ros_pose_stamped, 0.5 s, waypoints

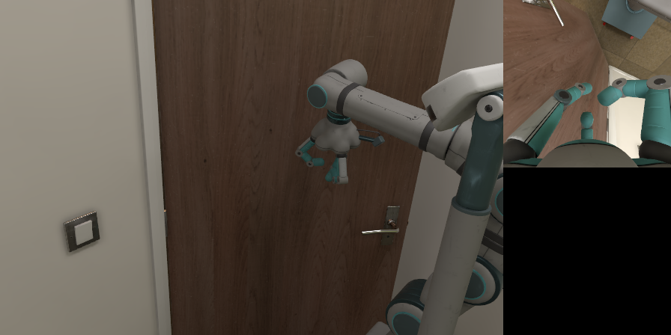R 358 -114 1263, 15 -18 -97, 15 98 -15, 19, tips 0 0 179, 25 15 132, -25 14 132. Camera -195 814 1775, 60 -67 -42, -73 -68 3
pose: {position: {x: 0.3579, y: -0.1140, z: 1.2625}, orientation: {x: 0.068, y: 0.991, z: -0.083, w: 0.079}}
gripper: {position: 0.0188}
thumb: {thumb_x: 0.0000, thumb_y: 0.0001, thumb_z: 0.1789}
index: {index_x: 0.0252, index_y: 0.0147, index_z: 0.1323}
middle: {middle_x: -0.0248, middle_y: 0.0139, middle_z: 0.1320}

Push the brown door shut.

pose: {position: {x: 0.3668, y: -0.2219, z: 1.2661}, orientation: {x: 0.092, y: 0.982, z: -0.122, w: 0.109}}
gripper: {position: 0.0191}
thumb: {thumb_x: 0.0000, thumb_y: 0.0000, thumb_z: 0.1793}
index: {index_x: 0.0250, index_y: 0.0149, index_z: 0.1320}
middle: {middle_x: -0.0249, middle_y: 0.0139, middle_z: 0.1320}
